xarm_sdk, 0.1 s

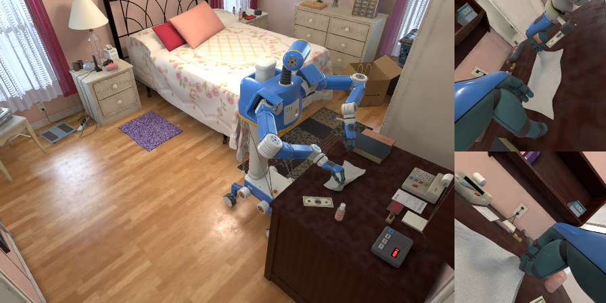R 609 -169 900, 54 0 -84, 84 -1 54, 0, tips 16 35 124, 21 49 125, 4 49 124. L 491 83 940, 5 0 -100, -76 65 -4, 58, tips 15 -11 124, 21 -83 126, 4 -83 125. Base. Camera 1011 -1387 2121, -55 51 -66, 69 72 -2
right.set_servo_cartesian([608.9, -168.5, 900.3, 147.3, -0.2, 89.5])
right.set_gripper_position(0)
right.move_thumb(16.1, 35.2, 123.6)
right.move_index(21.1, 48.6, 124.9)
right.move_middle(3.9, 48.8, 124.4)
left.set_servo_cartesian([490.7, 82.6, 940.2, -177.9, 1.7, -130.4])
left.set_gripper_position(511)
left.move_thumb(14.8, -10.6, 124.4)
left.move_index(21.0, -83.3, 125.6)
left.move_middle(4.1, -83.4, 125.5)
base.move(0.0, 0.0, 0.0)

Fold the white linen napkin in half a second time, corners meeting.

right.set_servo_cartesian([606.3, -168.0, 900.8, 141.3, 0.0, 89.6])
right.move_thumb(16.5, 44.0, 120.9)
right.move_index(20.2, 41.8, 122.1)
right.move_middle(4.2, 47.1, 123.5)
left.set_servo_cartesian([490.9, 82.5, 940.2, -177.9, 1.7, -130.4])
left.set_gripper_position(512)
left.move_thumb(15.0, -10.3, 124.4)
left.move_index(20.9, -83.5, 125.6)
left.move_middle(4.1, -83.6, 125.5)
base.move(0.0, 0.1, 0.0)
